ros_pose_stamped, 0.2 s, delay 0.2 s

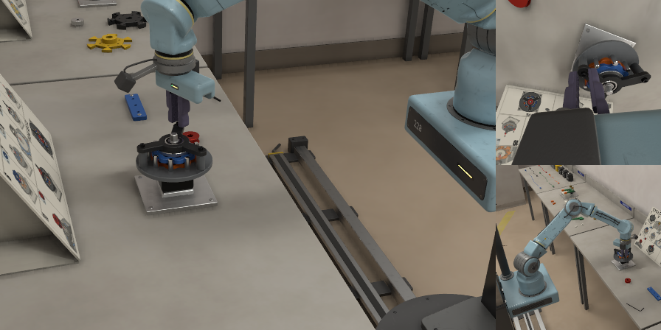R 662 -32 117, -1 -1 -100, -49 87 0, 14. Base. Camera 921 1213 743, -26 -83 -49, -96 29 2
pose: {position: {x: 0.6618, y: -0.0319, z: 0.1168}, orientation: {x: 0.256, y: -0.967, z: 0.003, w: 0.004}}
gripper: {position: 0.0141}
base: {forward: 0.0000, left: 0.0000, turn_left: 0.000}

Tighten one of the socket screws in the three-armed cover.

pose: {position: {x: 0.6642, y: -0.0290, z: 0.1166}, orientation: {x: 0.526, y: -0.851, z: 0.004, w: 0.003}}
